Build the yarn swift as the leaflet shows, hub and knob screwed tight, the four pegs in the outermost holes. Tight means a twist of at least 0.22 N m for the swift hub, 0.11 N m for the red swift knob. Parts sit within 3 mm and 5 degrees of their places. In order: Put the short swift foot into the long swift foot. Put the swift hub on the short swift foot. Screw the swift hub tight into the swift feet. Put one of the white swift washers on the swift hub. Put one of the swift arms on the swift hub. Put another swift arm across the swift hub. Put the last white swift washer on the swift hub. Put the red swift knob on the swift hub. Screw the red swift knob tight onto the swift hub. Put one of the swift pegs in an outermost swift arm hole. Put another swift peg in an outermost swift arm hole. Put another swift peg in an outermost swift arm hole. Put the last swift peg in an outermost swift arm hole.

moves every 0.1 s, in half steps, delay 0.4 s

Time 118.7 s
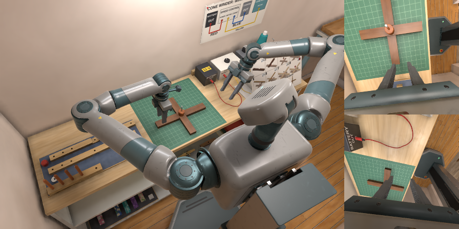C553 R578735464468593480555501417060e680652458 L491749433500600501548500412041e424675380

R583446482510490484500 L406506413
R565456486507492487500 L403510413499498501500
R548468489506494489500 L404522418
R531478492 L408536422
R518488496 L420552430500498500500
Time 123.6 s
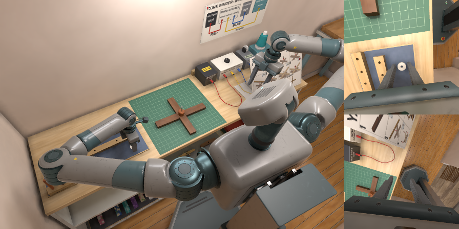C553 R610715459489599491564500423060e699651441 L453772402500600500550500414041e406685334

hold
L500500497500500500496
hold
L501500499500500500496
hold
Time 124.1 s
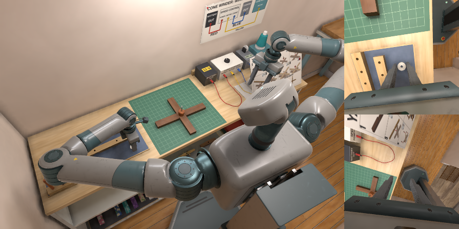C553 R610715459489599491564500423060e699651441 L453772402500600500550500414033e406685334

L501500499500500500496
hold
L501500499500500500505
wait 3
L501494499
L503484500
L506464503
L510446507
L525430520
L544426533e507468555
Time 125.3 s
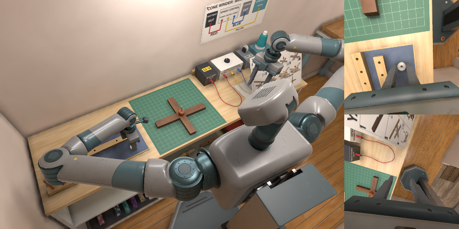C553 R610715459489599491564500423060e699651441 L453772402500600500550500414029e406685334

L565434551e517468591
L582448565e527474615
Re499494501 L595460575e535486629
L600464578e545488633
Re499490501 L599466579
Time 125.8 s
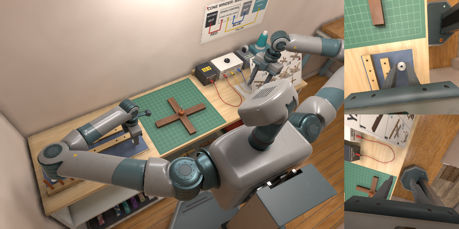C553 R610715458489599491564500423060e699651441 L457762405500600500550500414029e407681337

L596466579
L594462584
L597466581
L597466581
R500498497 L597468581
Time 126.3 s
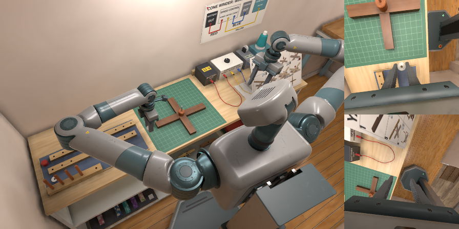C553 R610715459489599491564500423060e699651441 L477752422500600499550500414029e414676362

L597470581
L599476580
L599490574
L593502565
L578516553
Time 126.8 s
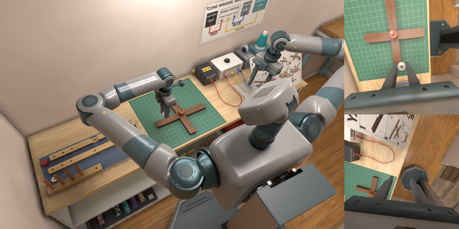C553 R610715459489599491564500423060e699650441 L496746439500600499550499414029e427673385

L561524538
L537528523
L516526510
L503516503
hold
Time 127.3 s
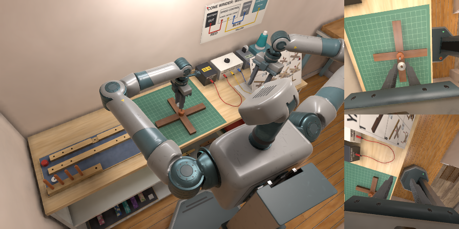C553 R610715459489599491564500423060e699650441 L515745453500600499550500414029e445673403

hold
hold
hold
hold
hold
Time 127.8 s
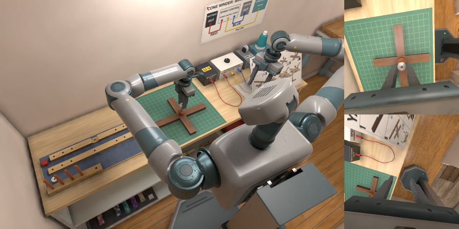C553 R610715459489599491564500423060e699650441 L518749456500600500550500414029e449676407

hold
hold
L497498497
hold
hold
L499500496
L499502496
L499504496
L497506497
L497504497
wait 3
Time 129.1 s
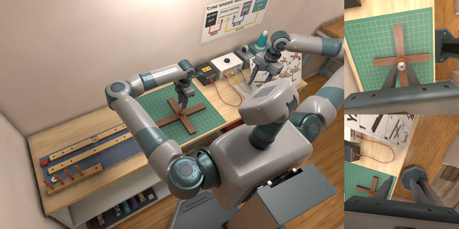C553 R610715459489599491564500423060e699650441 L518750456500600500550500414029e449676406

hold
L499502496
L500504497
L500508497
L500510497
L500512497
L497508497
L497506497
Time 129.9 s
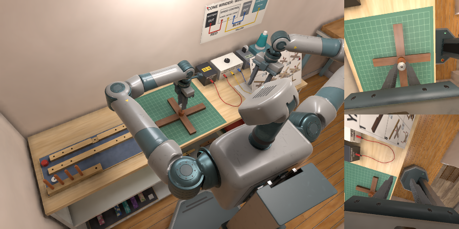C553 R610715459489599491564500423060e699650441 L518751456500600500550500414029e449677406

hold
hold
hold
hold
L500502497e501494501
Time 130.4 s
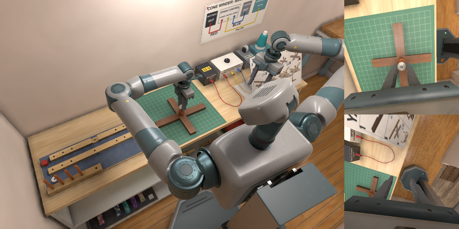C553 R610715459489599491564500423060e699651441 L518753456500600500550500414029e449678406

L500508497e501498501
L499516499e501504501
L499520499e506518503
L499524499e506518503
L500524497
L500526497
L500524497
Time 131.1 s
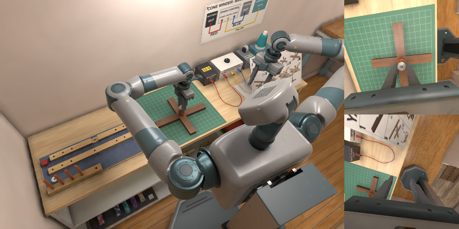C553 R610715459489599491564500423060e699651441 L518754456500600500550500414029e449678406

L500520497
L500516497
L500510497
hold
hold
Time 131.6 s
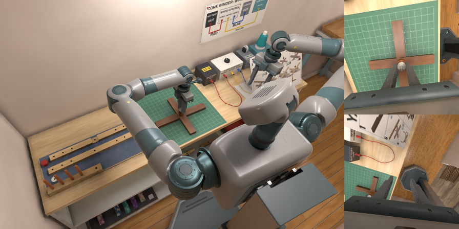C553 R610715459489599491564500423060e699651441 L518760456500600500550500414029e449682406

hold
hold
L500504497500500500514
hold
hold
hold
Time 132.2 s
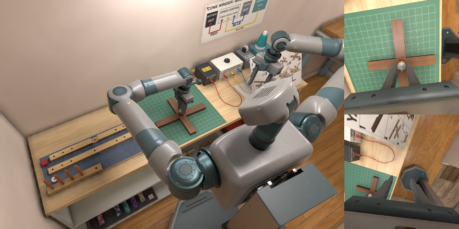C553 R610715459489599491564500423060e699651441 L518762456500600500550500414029e449683406

L497500497
L497492497
L499478499
L499456499
L499438499
L500430497
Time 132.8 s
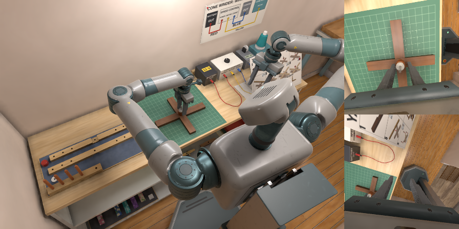C553 R610715459489599491564500423060e699651441 L518762456500600500550500414043e450683406

L499438496
L500450497
L499470496
hold
hold
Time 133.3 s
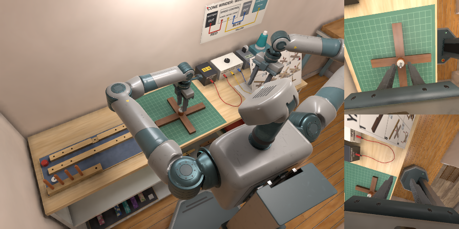C553 R610715459489599491564500423060e699651441 L518752456500600500550500414043e449678406

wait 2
L492498494
L482498490
L465498484
L448498479
L425500470e444496455
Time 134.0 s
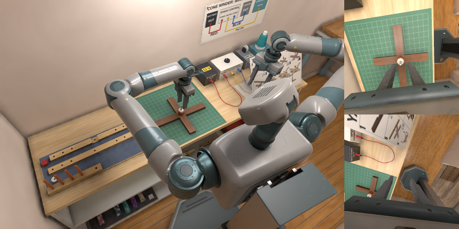C553 R610715459489599491564500423060e699651441 L518747456500600500550500414043e449675406

L405502462e431496439
L388504456e422498425
L380508453e420502416
L374508453
L374506450
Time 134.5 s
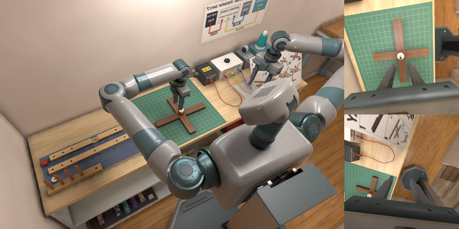C553 R610715459489599491564500423060e699651441 L512747454500600500550500414043e443675401

L374504450
L374504450
L373504452
L373504452e448500402
L376502452e455494407
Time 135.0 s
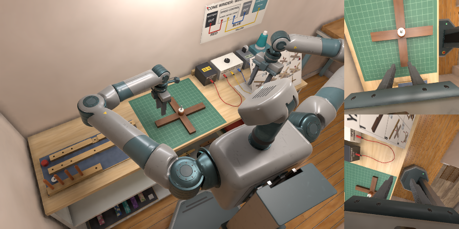C553 R610715459489599491564500423060e699651441 L487749444500600500550500414043e426675384

L379500452
L379500452
L377502450
L376502449
L376504449
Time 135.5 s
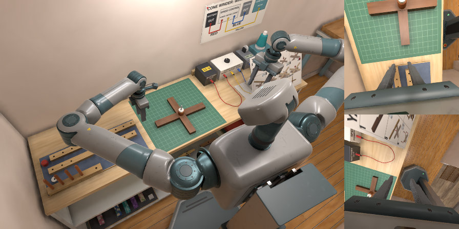C553 R610715459489599491564500423060e699651441 L461750435500600500550500413043e414675363

L376512449
L380526450e486506429
L393546457
L408560464
L427562471
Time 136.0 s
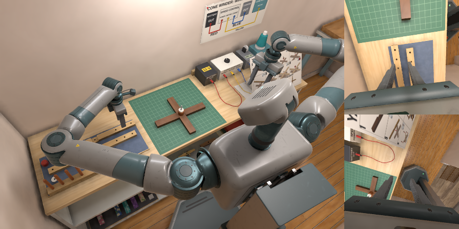C553 R610715459489599491564500423060e699651441 L436750425501600500550500413043e408675344

L442556479
L459540484
L472528489
hold
hold
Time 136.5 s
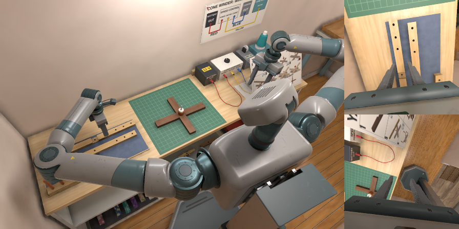C553 R610715458489599491564500423060e699651441 L414759417501600500550499414043e406678333

L499500499
hold
hold
L501498499
hold
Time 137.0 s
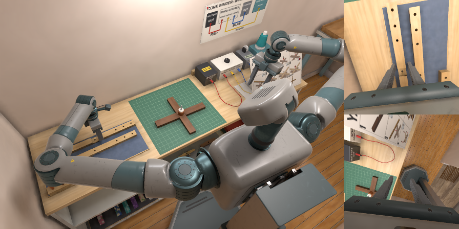C553 R610715459489599491564500423060e699651441 L408766415500600500550500414043e406681331

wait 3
L503498500
hold
L503498500
hold
hold
L501504499
L501512499
L500520500
L500524500
L500524500
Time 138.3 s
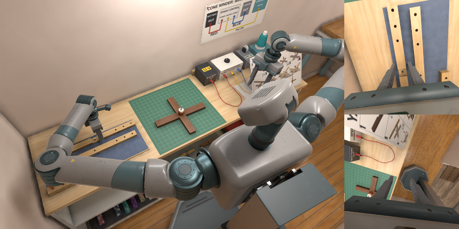C553 R610715459489599491564500423060e699651441 L409766415500600500550500414043e406681331

L501522499
hold
L500506497
hold
L500498497500500500460
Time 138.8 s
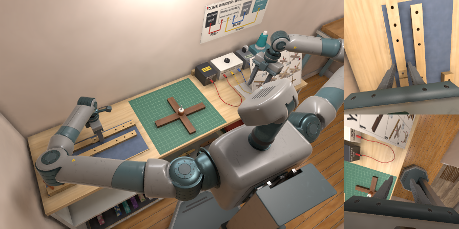C553 R610715459489599491564500423060e699651441 L409770415500600500550500414043e406682332

L501498499500500500460
L501498499500500500463
hold
hold
hold
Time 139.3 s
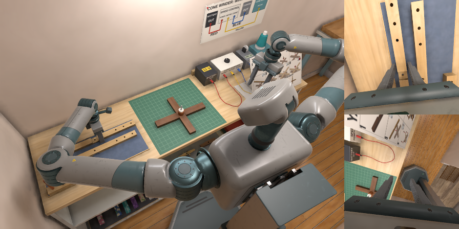C553 R610715459489599491564500423060e699651441 L408772415500600500550500414037e406683332

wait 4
L501490499
L501480499
L503462500
L507444501e499476501
L520426506e499466504
L537420511
L568428523
L593446534500502500500
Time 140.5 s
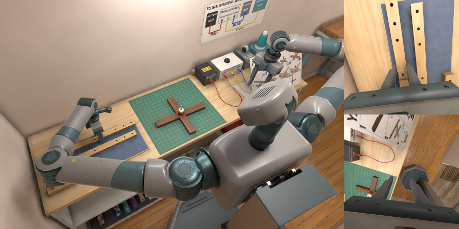C553 R610715459489599491564500423060e699651441 L409770415500600500550500414032e406683332

L612464541
L620474544
L623480544e517494579
L623482544499502499500e520492582
L623480544e525490591
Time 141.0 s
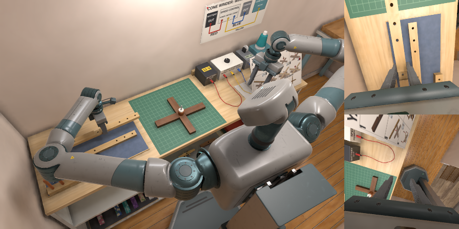C553 R610715458489599491564500423060e699651441 L418756419500600500550500414032e406677335

L623480541500502500500e529492592
L621478543500502500500e532492592
L621478543e536494593
L620478544e542494596
L621480543501502499500e549494598
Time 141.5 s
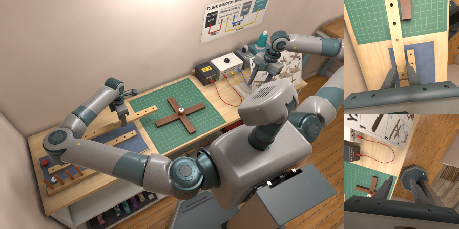C553 R610715459489599491564500423060e699651441 L442752428500600500549500413032e409676350

L621480543501504499500e552492595
L620482541
L620482541
L619482540500502500500
L620482541
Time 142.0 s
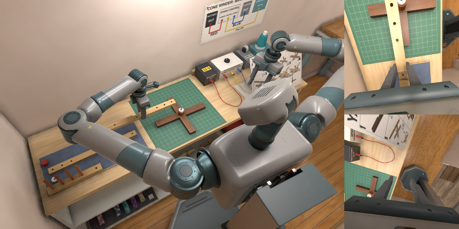C553 R610715459489599491564500423060e699651441 L467748438500600500549500413032e417674369

L620482541
L621484543e586492589
L620490544e590492585
L613500546
L603508544
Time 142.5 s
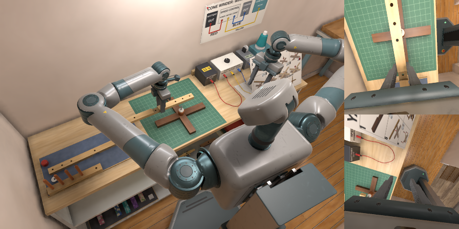C553 R610715459489599491564500423060e699651441 L489745446500600500547500412032e430673388

L586516536
L566520527
L540522514
L520520506
hold
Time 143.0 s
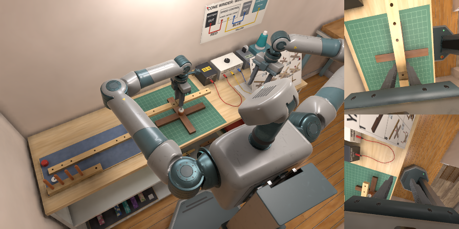C553 R610715459489599491564500423060e699651441 L515744456500600499547499412032e448672405

hold
hold
hold
hold
hold
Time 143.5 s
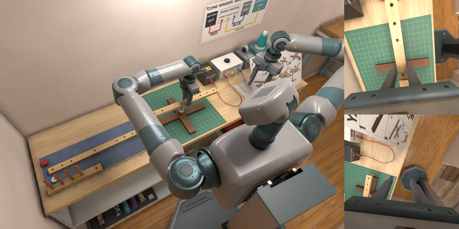C553 R610715459489599491564500423060e699651441 L524748460500600500547500412032e455675411

hold
hold
hold
L496498496
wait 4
L500500497
L500502497
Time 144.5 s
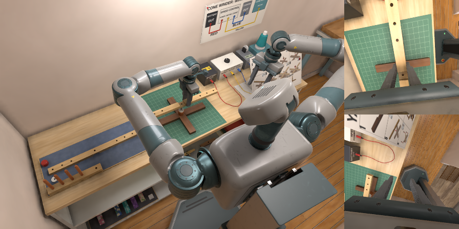C553 R610715459489599491564500423060e699651441 L524749460500600500547500412032e455675411

L500506497
L500508497
L500510497
L500508497
hold
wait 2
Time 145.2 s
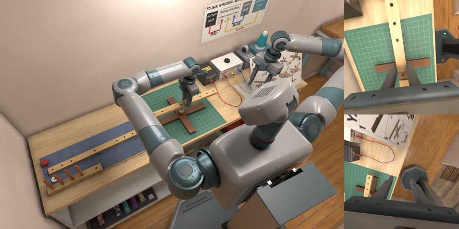C553 R610715459489599491564500423060e699651441 L524750460500600500547500412032e455676411

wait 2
L500504497
L500510497
L500518497
L500522497
L500524497
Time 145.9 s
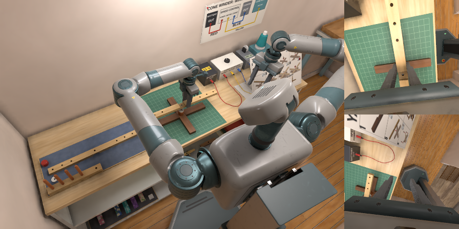C553 R610715459489599491564500423060e699651441 L524751460500600500547500412032e455677411

L500524497
L500522497e506510503
L499520496
L499512496
L499506496
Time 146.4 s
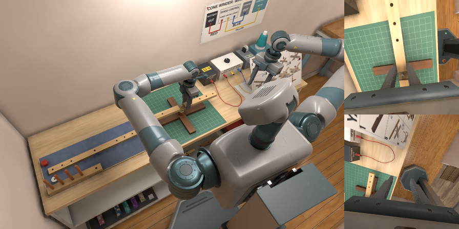C553 R610715459489599491564500423060e699651441 L525756460500600500547500412032e456680411

hold
hold
hold
L500500497500500500515
L500500497500500500512
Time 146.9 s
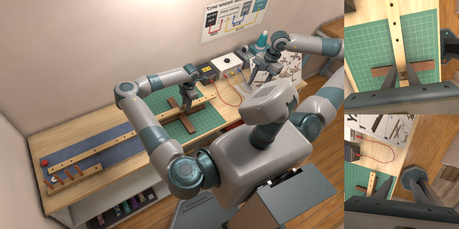C553 R610715459489599491564500423060e699651441 L524759460500600500547500412032e456681411

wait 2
L500494497
L500490497
L500480497
L500466497
L500454500
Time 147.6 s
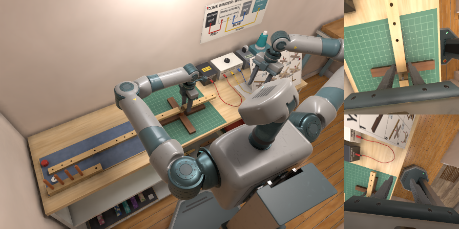C553 R610715459489599491564500423060e699651441 L525759460500600500547500412044e456681411

L500448500
L500452500
L500464497
L500478497
L500488497
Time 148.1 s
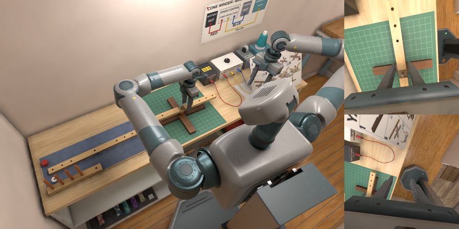C553 R610715459489599491564500423060e699651441 L525754460500600500547500412044e456679411

hold
hold
hold
L492498494
L483498489
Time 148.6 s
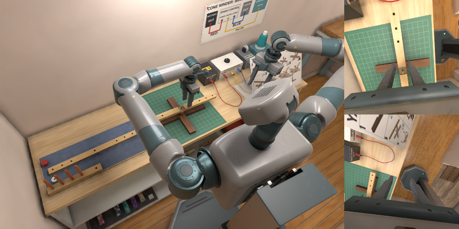C553 R610715459489599491564500423060e699651441 L525748461500600500547500412044e456675411

L466498480
L449498469
L427500457e435496455
L408500447e421494440
L394500439
L387502435500498500500
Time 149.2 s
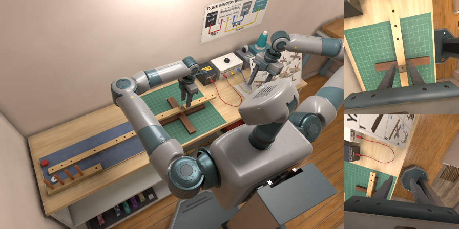C553 R610715459489599491564500423060e699651441 L522748459500600500547500412044e454675410

L386502433
L384504435
L384502435
L381500435e424496398
L380498433499498501500e430494392
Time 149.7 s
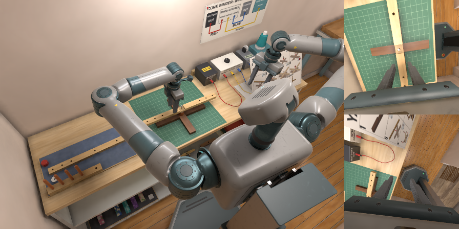C553 R610715459489599491564500423060e699651441 L503749448500600501547501412044e438674397

L379500432e434494388
L380502430e440500385
L380504430499498499500e447502384
L381502432e454502385
L381502432500498500500e461500387
